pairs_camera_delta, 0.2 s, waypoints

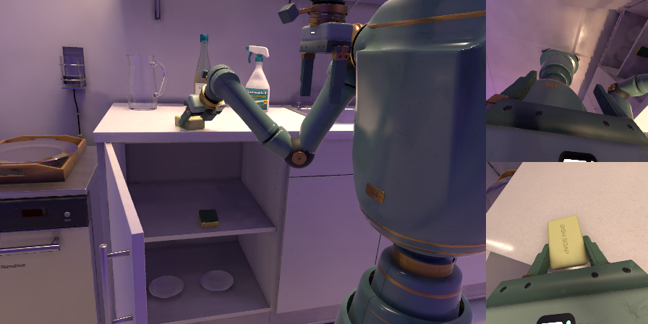R -161 -127 1080, -52 43 74, 76 -15 63, 60. L 144 -130 652, -5 96 29, -25 -29 92, 110. Camera 1132, 5 -96 -29

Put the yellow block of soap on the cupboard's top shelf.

R: position x=+0 y=-2 z=-1 rotation rx=-0.1 ry=-0.1 rz=+0.1 grip=-14 | L: position x=+0 y=+0 z=+0
